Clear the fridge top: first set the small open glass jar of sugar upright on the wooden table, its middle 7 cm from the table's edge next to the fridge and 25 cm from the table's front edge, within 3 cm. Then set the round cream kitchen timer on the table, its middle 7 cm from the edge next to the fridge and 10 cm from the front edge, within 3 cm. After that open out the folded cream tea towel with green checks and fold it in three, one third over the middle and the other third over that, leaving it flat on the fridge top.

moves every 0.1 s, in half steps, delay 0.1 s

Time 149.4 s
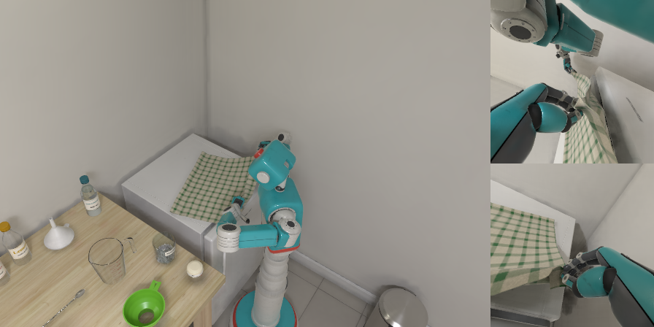C541 R535804617461588474438495578000t511528580i514538582m503539582r492535581l482536572e559804571 L512804526501586551465548420000t509471580i513462583m503466582r491468580l482467572e502760446

R511520495e521504484 L511520495
R515526493e523504481 L516524495
R516522495e518502484 L514522496
R511514495e512500490 L510516496i500507498
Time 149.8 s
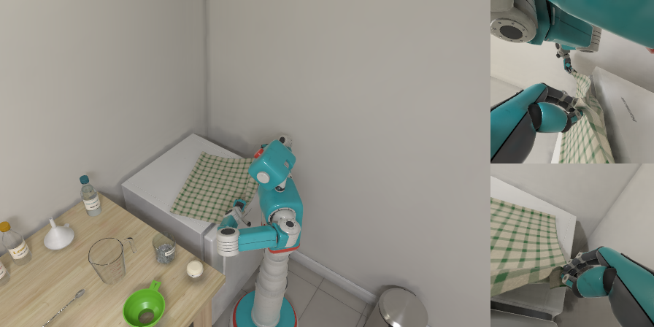C541 R538809616461588474437495578000t511528580i514538582m503539582r492535581l482536572e563805567 L514809525501586552465548420000t509471580i513462583m503466582r491468580l482467572e502765446

R506506498e507500496 L506508498t501497499i500505498m500499500r500498500l500499500
Rt500504499 Lt501505501i501499500m500494501r500492501l499494501
R502500499t499500500i499500500m500501500r500503500l499503500 Lt500514502i501491500m500487501r500484501l499486501
Rt499492502i500505501m500506501r500509500l499509501 Lt500516502i500489500m500488501r500487500
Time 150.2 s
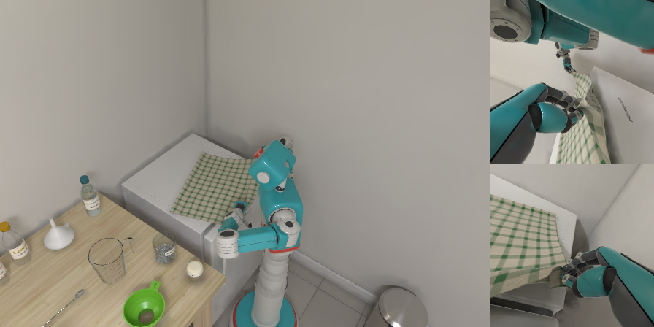C541 R538810616461588474437495578001t511528580i514538582m503539582r492536581l482536572e564805567 L514810525500586551465548420006t510476581i514460583m502460582r491461581l481461573e502766446

Rt499486502i500509501m500509501r500512500l500512500 Lt500511501r500491499
Ri500509501l500509500 Li500497500l501495499
Rt500492501i500506500r500506500l501506499
hold
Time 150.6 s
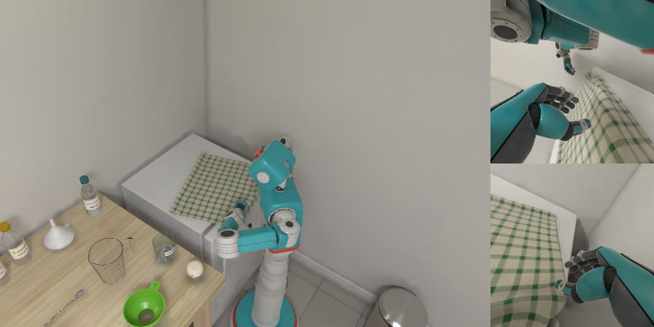C541 R538810616461588474438495578021t510516582i514547583m503547583r492547581l481547572e564805566 L514810525501586551465548420025t510486582i514452583m502452583r491452580l481452572e502766446

hold
Rl500501500
hold
Rt500495500i500504500m500505500r500504500l500505500 Lt500505500i500495500m500495500r500495500l500495500
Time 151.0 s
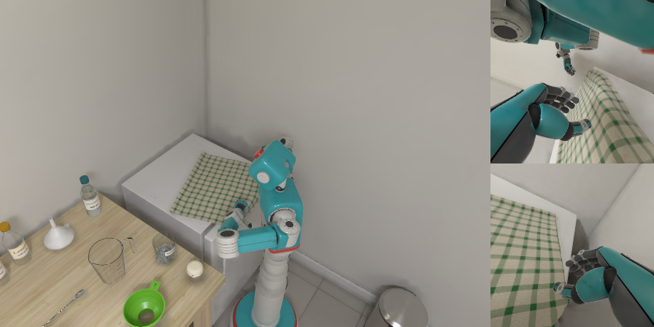C541 R538810616461588474438495578024t510514582i514548583m503548583r492549581l482550572e564805566 L514810525501586551465548420025t510487582i514452583m502452583r491452580l482451572e502766446

R498498501502498499500t500493500i500506500m500507500r500506500l500507500 L499498498500496500500t500506500i500493500m500493500r500493500l500493500
R494498502503496498500t500495500i500504500m500504500r500504500l500504500e505494504 L493498500499490498500t500504500i500496500m500496500r500496500l500496500
R486498504507492496500t500495500i500505500m500504500r500505500l500502500 L485498502498482497500t500504500i500496500m500496500r500496500l500497500
R482496505510488494500i500503500l500501500 L479496504498474494500t500502500i500499500m500499500r500499500
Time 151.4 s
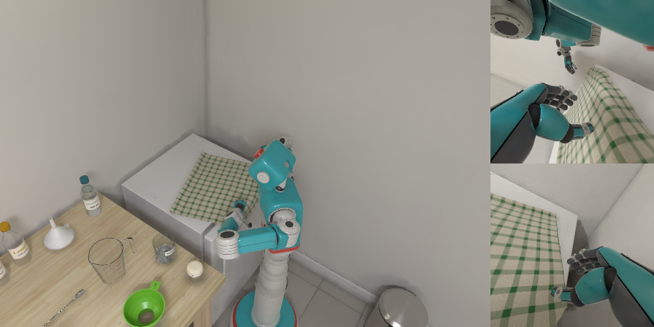C541 R536810617463590475435494576036t510508582i514554583m503554583r492554581l482555572e565804567 L512810526498586551471548417036t510492582i514446583m502446583r491446580l482445572e502768445

R477494508512484493500 L474494504498468494500i500499500
R475494509511482491500l500501500 L472494504498464494500t500499500l500501500
R472494508511482491500l500501500 L472496504498464494500e505530497
R472494508512484493500l500501500 L472496504498464494500t500501500r500501500
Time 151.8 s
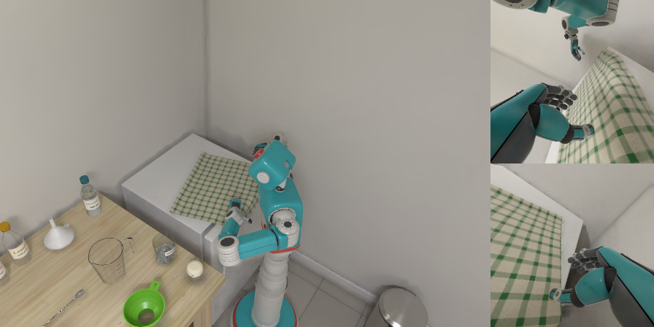C541 R532809619471593478427493568040t510506582i514556583m503556583r492557581l482557572e563803570 L507809527491587548492548413038t510493582i514445583m502445583r491445580l482444572e503773443

R472494508512484493500 L469496503498464494500t500495499i500504499m500503499
R471494506512484493500 L469498503498464494500t500498500i500503500m500503500r500502500l500502500
R471498506512482493500 L470502505498464494500t500495500m500502500
R474502507512482493500 L471506506498464494500i500503500m500504500r500505500l500504500
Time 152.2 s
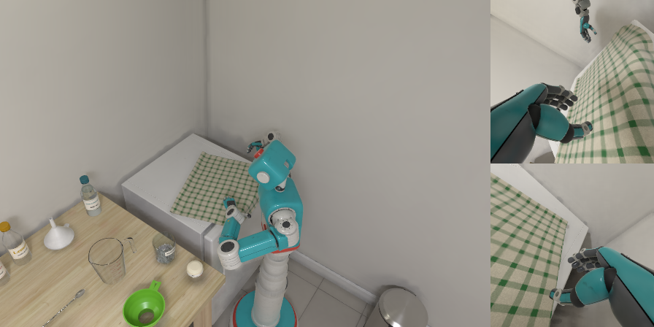C541 R524808621480597484418492556041t510506582i514556583m503556583r492557581l482558572e560800574 L499809528482589543520546414032t510490582i514448583m502448583r491447580l482446572e504780444

R472512508511484491500 L468512506497464495500t500495500m500501500
R469520508511484491500m500501500l500501500 L465520505497464495500t500496500i500505500m500504500r500504500l500504500
R468526506512484493500 L464526506498464494500t500496500i500505500m500505500r500505500l500505500
R469530508512484493500 L464530506498464494500t500495500r500505500l500505500
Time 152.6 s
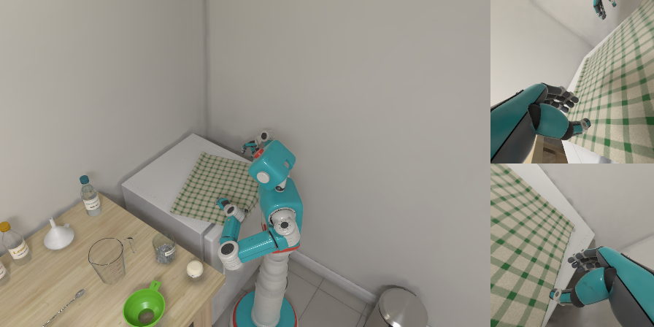C541 R518812623488599490411494545041t510506582i514556583m503557583r492557581l482559572e557800576 L491813529476590536544543421022t510485582i514453583m502452583r491452580l482451572e505788448

R469530508512482493500 L463532505498464494500t500495500i500505500m500505500r500505500l500505500
R470530509512482493500i500501500 L463532505497466495500t500495500i500505500m500505500r500505500l500505500
R470530509512484493500 L465532505497466495500t500495500i500505500m500505500r500505500l500505500e504520536
R471530506510486494500 L469528508498468497500t500494500i500505500m500505500r500505500l500505500e504516536
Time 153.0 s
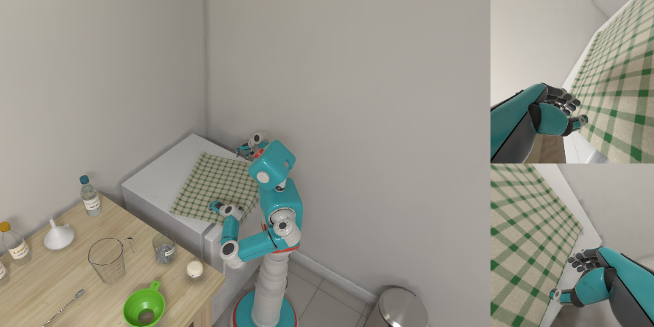C541 R511819626495600497406496533041t510506582i514557583m503557583r492557581l482559572e553799578 L482820531472592527565539435010t510479582i514459583m502458583r491458580l482457572e507794455

R477522505508490495500 L475522506499476498500t500494500i500505500m500505500r500505500l500505500
R488512503505492497500 L485514502499484498500t500494500i500505500m500505500r500505500l500505500
R496504500 L494506499t500495500i500505500m500505500r500505500l500506500
Li500504500m500504500r501505500
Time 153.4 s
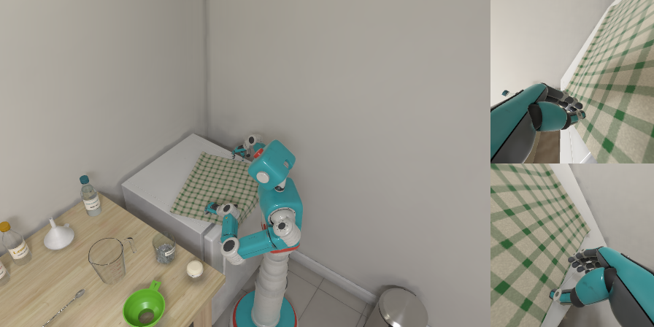C541 R507823627498600501404498527041t510505582i514557583m503557583r492557581l482559572e550799579 L478824532471593523574537443000t510472583i514464583m502464583r491465580l481464572e507796459

Lt500492497i500504498m500502499
Lt500494498i499504498m500502499
Li499504498m500502499
Lt502488496i499508498m501504499
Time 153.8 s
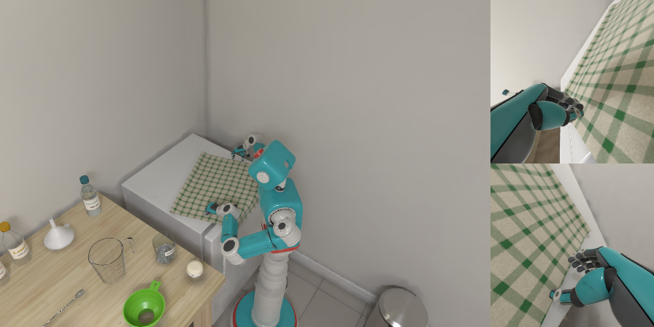C541 R507823627498600501404498527041t510505582i514557583m503557583r492557581l482559572e550799579 L478824532471593523573537443000t509471582i514465583m502466583r492468580l482466572e507796459

hold
R501498497
Lt501497499i500504499m500501499
Lt501498499
hold
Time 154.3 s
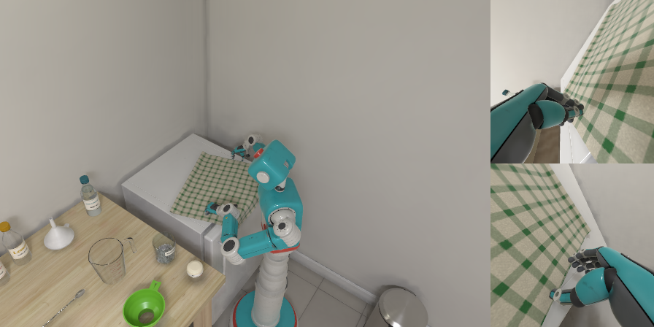C541 R507823627498600501404498527041t510505582i514557583m503557583r492557581l482559572e550799579 L478824532471593523573537443000t510470582i515466583m503467583r492468580l482466572e507796459

hold
Lt501488496i498507497m500503499
hold
Lt502488495i499507497
Lt502497499i500503499m500501499
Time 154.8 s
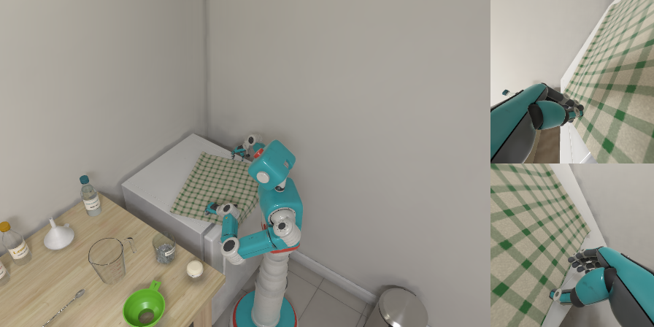C541 R507823627498600501404498527041t510505582i514557583m503557583r492557581l482559572e550799579 L478824532471593523573537443000t509469582i514466583m503466583r492468580l482466572e507796459

hold
Lt501497499i500504499m500502499
Lt501495498
hold
Lt502489496i499507497m500503499
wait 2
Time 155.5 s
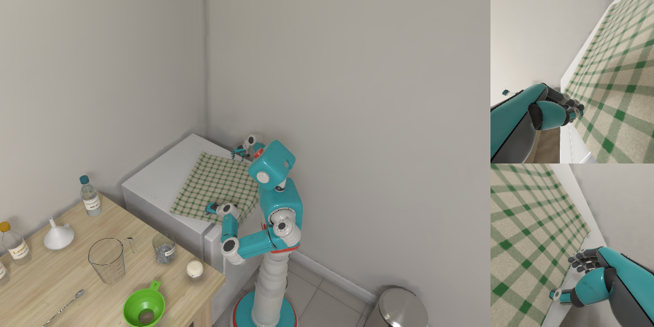C541 R507823627498600501404498527041t510505582i514557583m503557583r492557581l482559572e550799579 L478824532471593523573537443000t509468582i515467583m502467583r492468580l482466572e507796459

Lm501503498
Lt501499499i499502499m501501499
Li499503499
Lt502490496i498507497m500504498
Lt502489496
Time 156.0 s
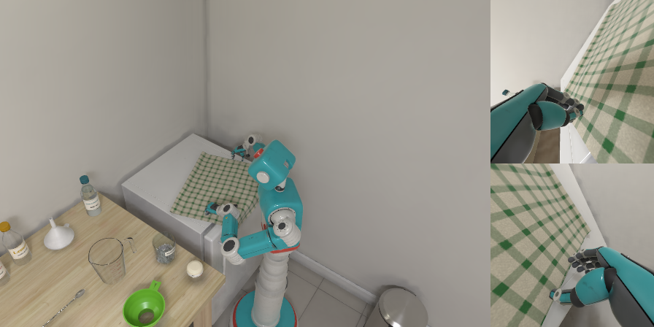C541 R507823627498600501404498527041t510505582i514557583m503557583r492557581l482559572e550799579 L478824532471593523573537443000t509469582i514466583m503467583r492468580l482466572e507796459

R501502494 L502502499
R501508490 L502508499
R500514488500498500500 L502516499
R499520487 L502520499
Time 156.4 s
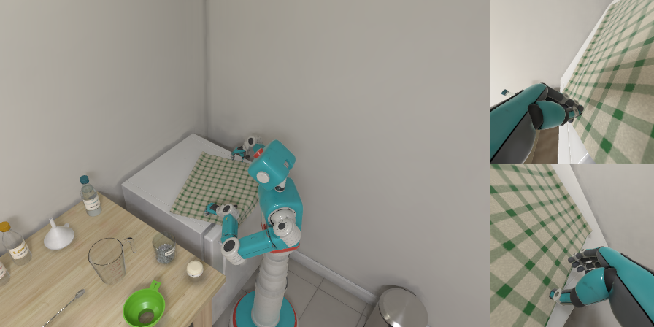C541 R507824626498600501404498527041t510505582i514557583m503557583r492557581l482559572e550800578 L478825532471593523573537443000t508467581i513467583m502467583r492468580l482466572e508796459

R500522488500498500500 L503520498
R503518493 L503518498
R503514498 L503514498
R503510498 L503508501
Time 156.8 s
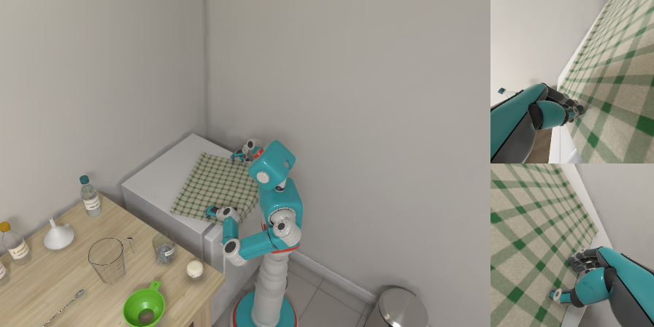C541 R507829625498600501403498526041t510505582i514557583m503557583r492557581l482559572e550802576 L478830532471593523573537443000t508467581i513467583m502467583r492468580l482466572e509799460

L498502501t503490496r499503500l500502500
R502502499500502500500t500499500 L494500502502502499500r500504500l501504500
R502502499500504500500 L486500504502504499500
R502502499500508500500 L481500507500506500500t503490496m501503499
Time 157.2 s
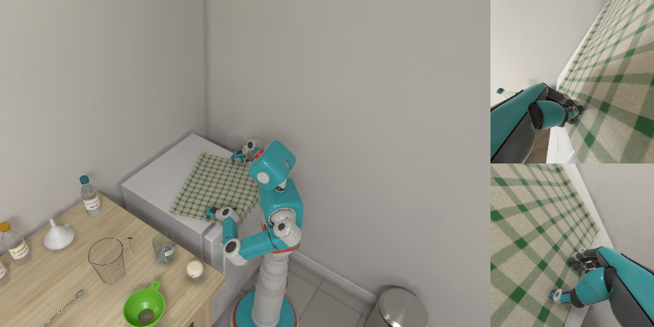C541 R507829624498600501404498527042t509505582i514557583m503557583r492557581l482559572e550802576 L476830532471593524573537442000t508467581i513467583m502467582r492471580l482469572e509798460

R502500499500508500500 L477500508498506501500e497496514
R502500499500508500500t501499500 L477500508500506500500e499498513
R502500499501506502500 L482500505500506500500
R503500498500504500500t502499500m499500500 L488498503
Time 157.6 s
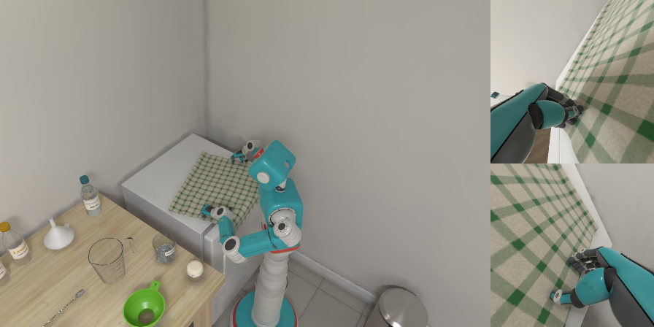C541 R506829625498600501405498532042t509505582i514557583m503557583r492557581l482559572e551803576 L472830534472593525570537439000t508467581i513467583m503467583r492472580l483470572e508797463

L496494500501500497500t502494498i500504499m500501499r499498500l499498500
R503500498500502500500 L502488499497494492500t502501500i500500499m500499500r499494500l499496500
L508480497494490487500t502514501i500488501m500492500r499484501l498486500
L510474496491486482500t501508501i500497500m500498500r500494500l499491501
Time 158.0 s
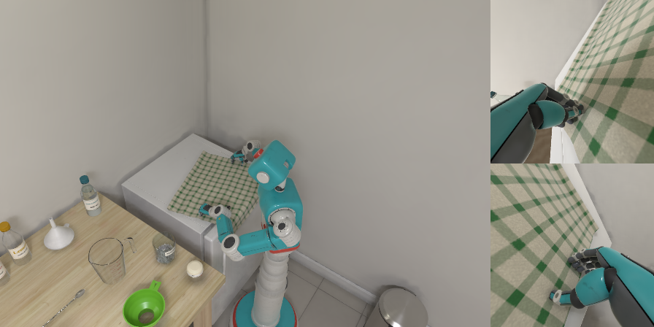C541 R506829625498600501406498533042t509504582i514557583m502557583r492557581l482559572e551803575 L471828534477595522574532441000t509470582i514465583m503464583r491465580l481465572e507795464

Rm500501500 L512480497488482477500t501516500i500487500m500489500r500486500l500486500
Rt502500500 L514488496487482475500t500505500i500494500m500496500r501498500l501498499
Rt502500499 L514494496489482476500t500512500i500487499m500487500r501488500l501490499
L514498496491482478500t500501500i500497499m500496500r500499500l500498500
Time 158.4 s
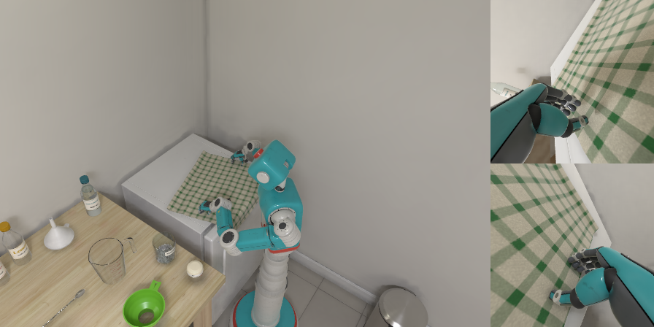C541 R507829625498600501406498533042t510505582i514557583m502557583r492557581l482559572e551803575 L474825534491599511585513449018t510483582i514455584m503455583r492455581l482455572e505792467

R501500497 L512500497491486482500t500512500i500489499m500488500r500489499l500488500
Rt501500500 L508500497493492488500i500491499r500491499l500490500
L505500497497496495500
Lr500496500
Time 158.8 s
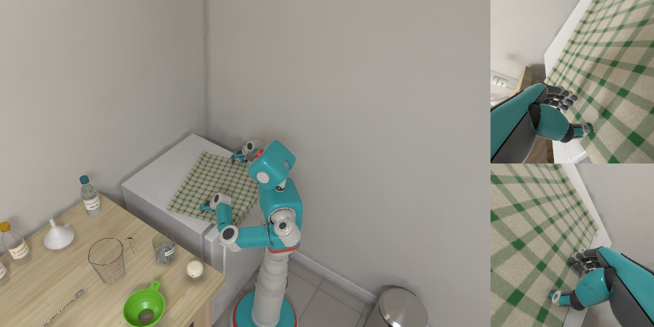C541 R506829625498600501406498534043t511504581i514557583m502557582r492557581l482559572e551803575 L475826533500600506589503455039t510493583i514444583m503444583r492444580l481442572e505791470

Rt500501501m501501500
hold
Lt500501500
hold
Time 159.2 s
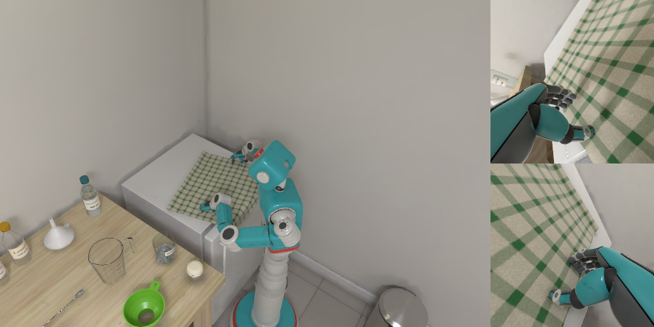C541 R506829624498600501406498534042t511505582i514557583m503557582r492557581l482559572e551803575 L475826533500600506589503455042t510495582i514443582m503443583r492443580l482441572e505791470

Rm500500501
R503498498t500501500
R502494499 L503500498
R500490500501498502500t499500500 L503504498
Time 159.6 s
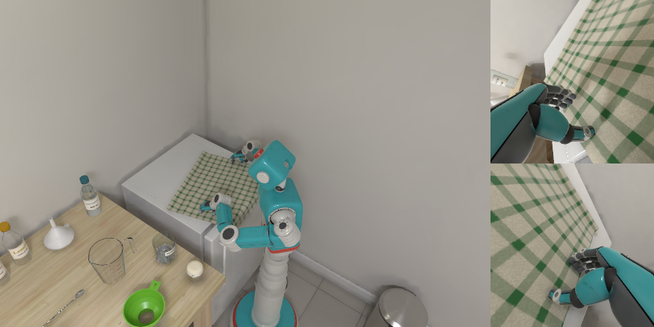C541 R506829625498600501406498534042t511505582i514557583m503557583r492557581l482559572e551803575 L475826533500600506589503455042t510495583i514443582m503443583r492443580l482441572e506791470

R497488499 L505510497
R496492500500498500500 L506514494
R496502500 L504516495
R497510499 L503514498
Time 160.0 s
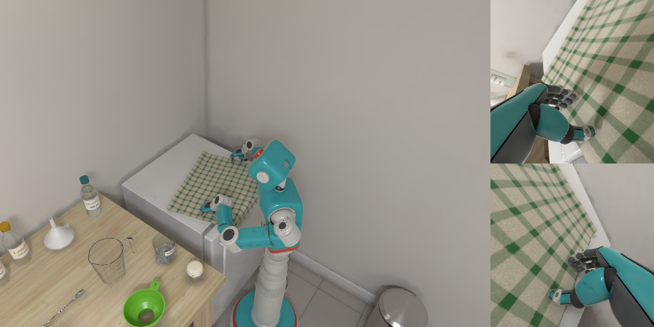C541 R505828625498600501405498532042t510505582i514557583m503557583r492557581l482559572e550802576 L476829533500600506589503455042t510495583i514443582m503443583r492443580l482441572e506792469

R499510498 L504510500
R501506497 L503506498
Lt501500500
R502504499t501500500m500500499
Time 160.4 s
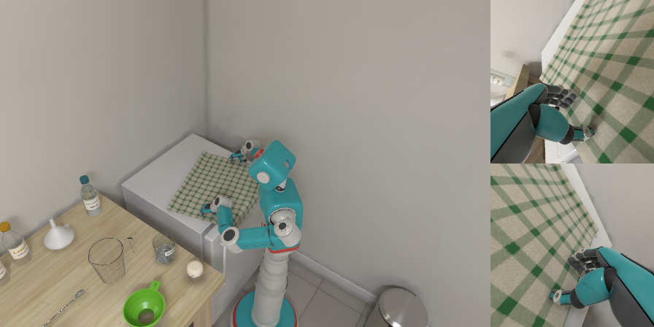C541 R505829625498600501405498532042t509505582i514557583m503557583r492557581l482559572e549802576 L476830533500600506589503455041t509494582i514443582m503443583r492443580l482441572e507793470

L502506499
Rt501504500i500498500m500499500r500495500l500494500 Lt501500500r500501500l500502500
Rt501510500i500495500m500497500 Li500501500m500501500l500499500
Rt501513499i500494500m500496500r500495500 Lt501497500i500503500m500503500r500503500l500502500
Rt501513499i500495500m500496500r500497499l500498500 Lt501494500i500504500m500502500r500506500l500506500
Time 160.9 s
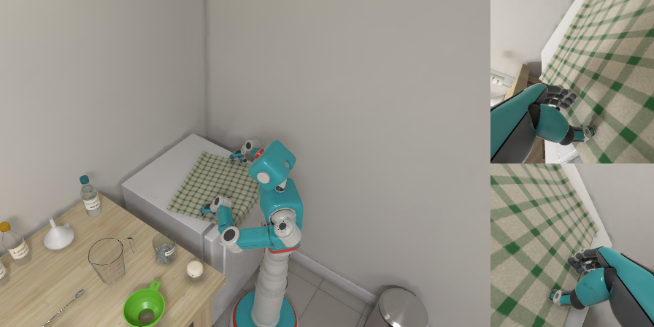C541 R505829625498600501405498532038t509507582i514554583m503556582r492553581l482553572e549802576 L476830533500600506589502455041t509495582i514444582m503444583r492444580l482442572e507793470

Ri500496499m500496500r500496499l500497500 Lt501488499i500506500m500503499r500506500
Rt501505500m500495500r500495500l500495500 Lt501487499i500506500m500504499r500505500l500505500
Rt501502500r500495500l500495500 Lt501487499i500505500r500503500
Rt501500500i500499500r500497500l500497500 Lt501489499i500505500m500504500r500504500l500504500
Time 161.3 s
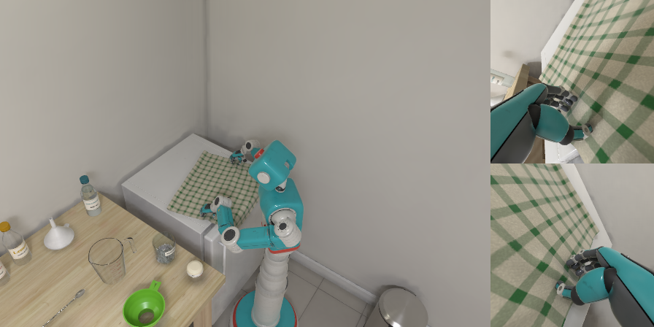C541 R505829625498600501405498532025t510516581i514549582m503553582r492548580l482549572e549802576 L476830533500600506589502455029t510488581i514450583m503447582r492450580l482449572e507793470

Rt500498500i500501500m500498500r500501500l500501500 Lt501494499m500504500r500504500l500504500
Rt500496501i500501501m500498500r500504500l500504500 Lt501494499i500505499m500505500r500504500l500504500
Rm500497500 Lt500496500r500504500l500504500
Rt500501500i500499500m500499500r500498500l500498500 Lt500499500
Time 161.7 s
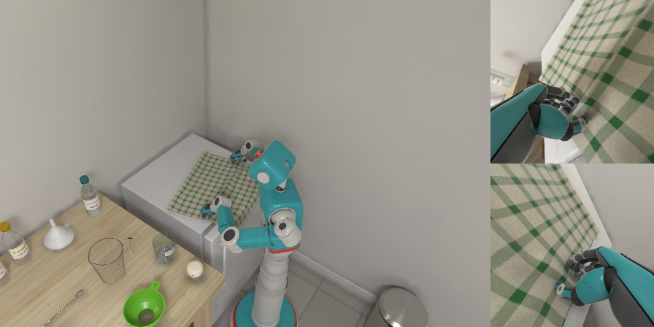C541 R504829625498600501405498532026t510515581i514550583m503551582r492548580l482550572e549802576 L476830533500600506589503455018t510481580i514454582m503451582r492455580l482454573e507793470

Rt501507499i500495499m500498500r500496500l500496500 Lt500502501i500500501r500503500
Rt501508499i500495499l500496500 Ll500502500
Rt501508499m500497500 Lt500498500i500502500m500503500
Rt500506499i500497500m500496500r500498500l500498500 Lt500499500r500502500l500502500
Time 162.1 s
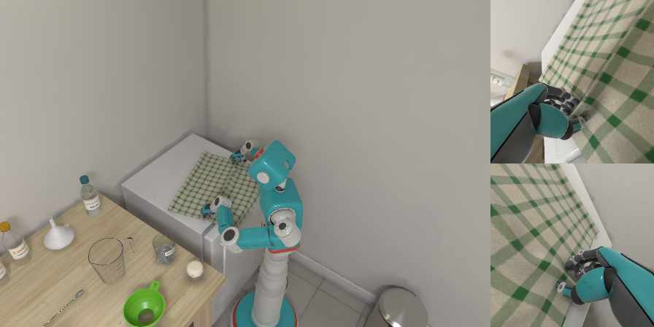C541 R505829625498600501405498532018t511520581i514545582m503551582r492545580l482547572e549802576 L476830533500600506589503455016t510480581i514456583m503453582r492457580l482456572e507793470

Rt500505499i500497500m500495500r500498500l500498500 Lt500495499i500504499m500504500
Rr500498500l500498500 Lt500494499i500504499r500502500
Rt500503499i500498499m500495499r500498500l500498500
Rt500503499i500498499r500498500l500498500 Lt500495499i500503499m500503500r500502500l500502500
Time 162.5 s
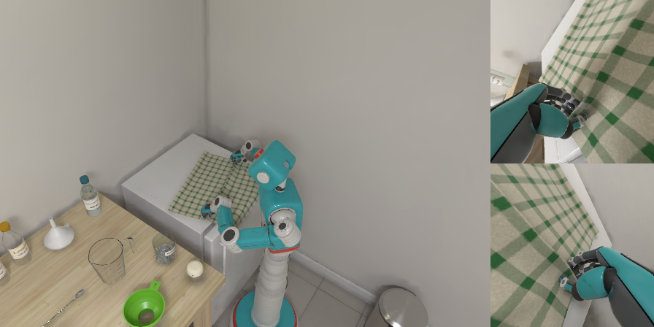C541 R505829625498600501405498532011t511525580i514542582m503549582r492543580l482544572e549802576 L476830533500600506589503455010t511476580i514458582m503455582r492459580l482458572e507793470

Rm500496500r500498500l500498500 L502502496i500503499m500503500
R505500497i500499500
Li500503500m500503500
R503500498 Lt500497499r500501500l500501500
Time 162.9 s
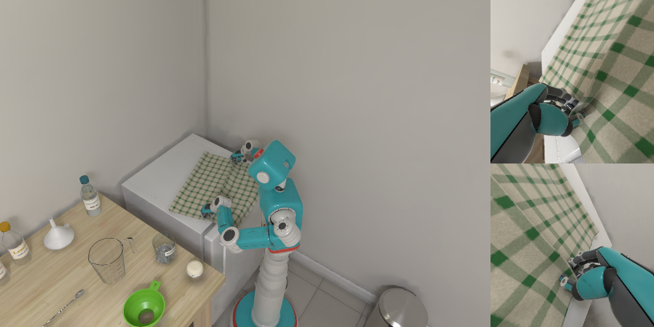C541 R505829625498600501405497532009t511525580i514541581m503548582r492541580l482542572e549803576 L476830533500600506589503455007t511475580i514459581m503456582r492461581l482460572e507793470

Rt500503499i500499500 L505500497i500503500
Rm500496499l500499500 Lt500496499m500503500r500502500
R503496498r500499500 L502498496i500503499l500501500
R503488498i500498500 L502490496t500495498i500504499m500503499
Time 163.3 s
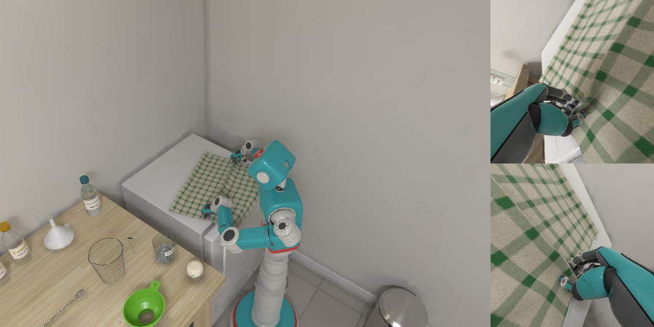C541 R505829625498600501405498532008t511525580i514541581m503546582r492541580l482542572e550802576 L476830533500600506589503455006t511475580i514460582m503458582r492462581l482461572e506793470

R503474498t500503500 L503476498r500502499l500502500
R503458498r500499500l500499500 L504460500t500496499
R503448498t500503499i500498499m500499500r500498500 L504448500m500501500
R503446498t500504498i500497499m500498500l500498500 L503444501t500496499e485464502
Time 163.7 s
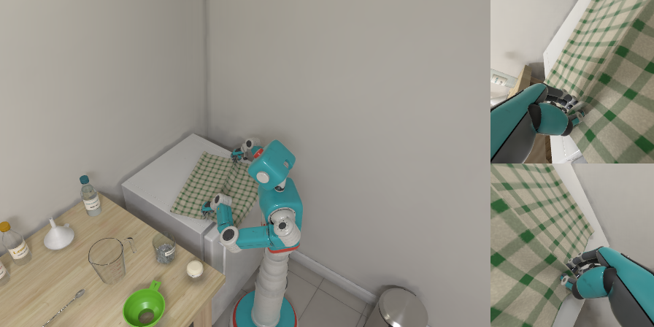C541 R505823625498600501405498532005t511527580i514540582m503544581r492540580l482541572e550800578 L476824533500600506589503455003t511473580i514461582m503461581r491463580l482463572e505790469

R503452498 L502450499i500504499m500501500r500502500e485460502
R503464498t500504499 L503464498t500495499l500501500e489470502
R502478496 L503478498e494480502
Lm500501500
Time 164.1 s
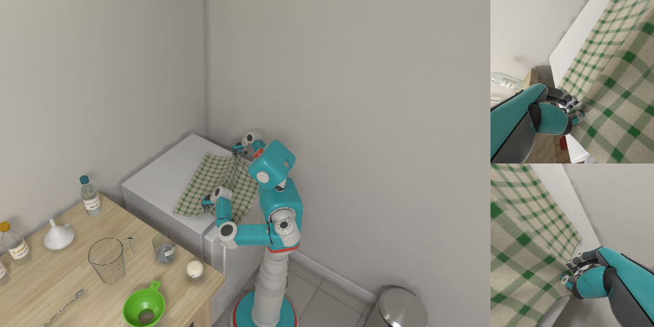C541 R505815625498600501405498532004t511527580i514540582m503542581r492539581l482539572e550798580 L476815533500600506589503455002t511473580i514461582m503461582r491464581l482463572e503784469

Rm500499500r500498500 Lt500495498i499505499m500502500r500502500l500501500
R502498499i499496499 L503498498
Rl500499500 Lt500494498
Li500506498r501502499l500501500
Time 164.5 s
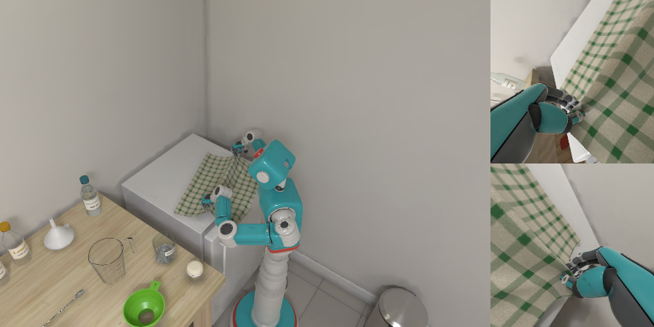C541 R505814625498600501405498532004t511527580i514540582m503541582r492539581l482539572e550798580 L476814533500600506589503455002t511473581i514462583m503462582r491464581l482464572e502783469

Rt500505498 Lm500502499
Lt500493497r500502499
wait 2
Rr500498499 Ll500501500
R503494498m500499500 L505494497
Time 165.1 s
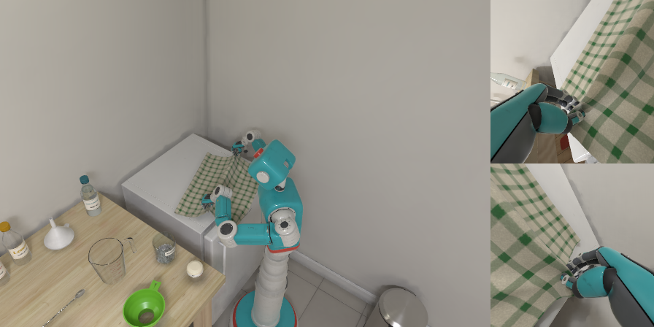C541 R505814625498600501405498532003t510527580i513540582m503541581r492538581l482538572e550798580 L476814533500600506589503455002t511473581i514462583m502462582r491465581l482465573e502783469

R502484499499500503500 L510486496501504502500e495488496
R498470501500500504500 L517472497503508505500e492476491
R499454503502500506500 L523456495505514508500e489466483
R499442503503502508500i500496499 L530442495506518510500e489454479
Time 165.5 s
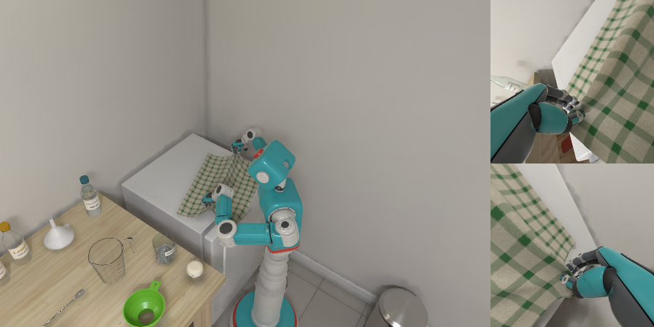C541 R504808626495600501405495532003t510527580i513540582m503541582r491538580l482538572e550796581 L479809533497600508586507450002t511473581i514462583m502462582r491465581l482466573e501779466

R497436507504502510500 L535436495509520511500e491452475
R497434507505502508500 L535434495510520512500e494446475
R499434506504502510500 L533434493509520514500e497436481
R504434502504502510500l500499500 L533434493507520512500e501432478
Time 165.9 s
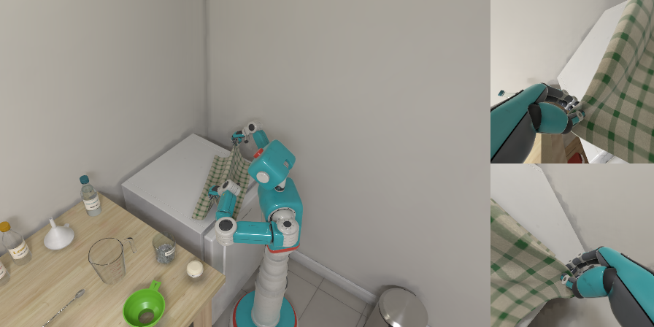C541 R503795627489599504407488533003t510527580i514539582m503541582r491538580l482538572e548791584 L485795532490598516577518439002t511473581i514462583m502462582r491465581l482466573e499767461

R514434500504504510500 L536434494509520514500e507432481
R525436498504504510500i500496499 L537436495510522515500r501502500e508448479
R533436496505506511500 L536436494511522514500
R535436495505506511500 L535438492511520514500
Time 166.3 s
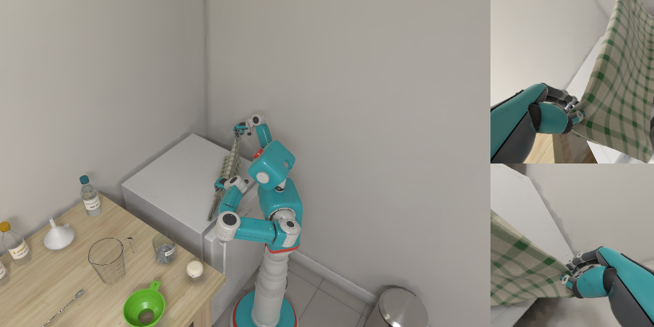C541 R506783627483598507408482535003t510527580i514539582m503541582r491538580l482537572e547787586 L491783532484596523566528431001t512473581i514461583m502463582r491466581l482466573e500757457

R533440493505506511500 L535442492511518514500
R529448494504506510500e506480506 L531450492509516514500
R523462495503504508500e511484502 L523462495506512510500
R517476497e508488502 L514478496
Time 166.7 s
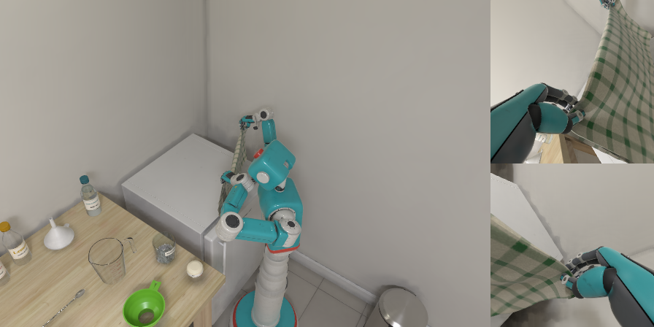C541 R513771626475596511412473539003t510527580i514539582m503541582r491538580l482537572e548783587 L498771530478592533553540425001t512473581i514461583m502463582r492466581l482466573e502752453

L508490497501502502500
hold
hold
hold
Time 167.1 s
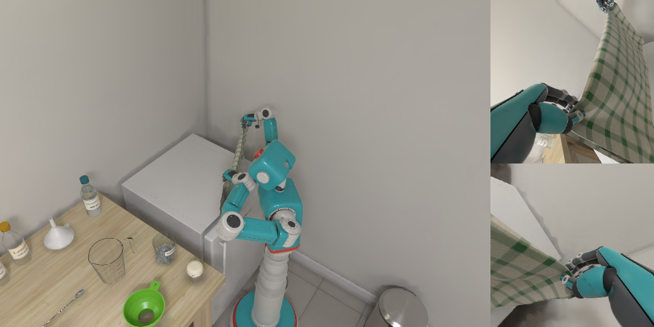C541 R513770626475596511412473539003t510527580i514539582m503541582r491538580l482537572e549782587 L498770531477592533552540425001t512473581i514461583m502463582r492466581l482466573e502751453

hold
R503498498
hold
hold
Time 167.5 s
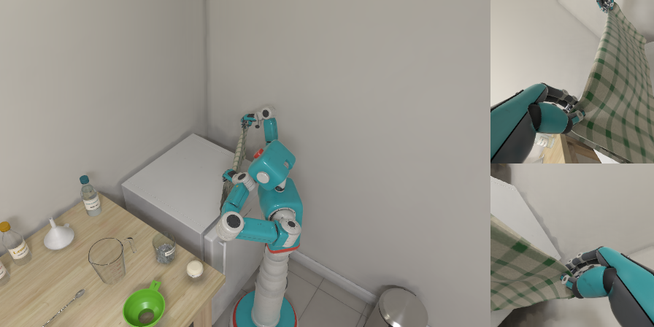C541 R513770626475596511412473539003t510527580i514539582m503541582r491538580l482537572e549782587 L498770530477592533552540425001t512473581i514461583m502463582r492466581l482466573e502751453

hold
hold
hold
hold
